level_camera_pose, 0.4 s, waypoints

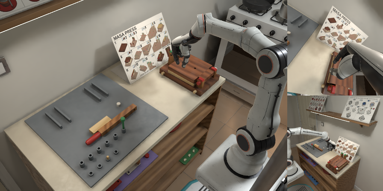R 204 865 1116, 9 99 -10, -59 13 80, 9, tips 21 45 176, 22 89 178, 9 62 105, -14 57 94, -30 56 85. Base. Camera 1070, 0 71 71, 100 -1 0
R551716529509599490441513580009t500500500i500500500m500500500r500500500l500500500 B500500500

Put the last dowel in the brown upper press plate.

R534716496516597483435524572009i499500500l500500499
